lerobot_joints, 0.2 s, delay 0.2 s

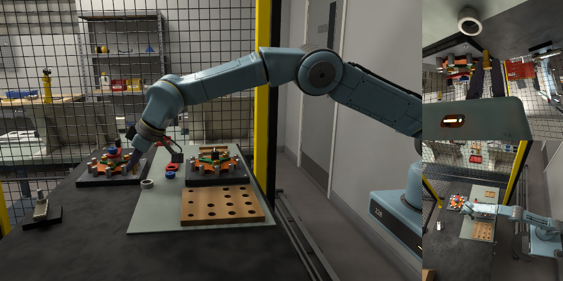R joints -5 57 -14 50 -4 49 -7, 844 -18 67, 53 -9 -85, 17 99 0, 15. Torso joints 588. Base. Camera 683 694 318, -5 -96 -27, -100 6 -3
{"j1.pos": -5.1, "j2.pos": 57.5, "j3.pos": -13.7, "j4.pos": 49.6, "j5.pos": -3.7, "j6.pos": 48.7, "j7.pos": -7.2, "grip.pos": 20, "t1.pos": 587.7, "forward.pos": 0.0, "left.pos": 0.0, "turn_left.pos": 0.0}

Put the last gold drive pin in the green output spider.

{"j1.pos": -7.0, "j2.pos": 51.5, "j3.pos": -16.8, "j4.pos": 60.6, "j5.pos": -3.0, "j6.pos": 44.5, "j7.pos": -1.1, "grip.pos": 0, "t1.pos": 587.7, "forward.pos": 0.0, "left.pos": 0.2, "turn_left.pos": 0.0}
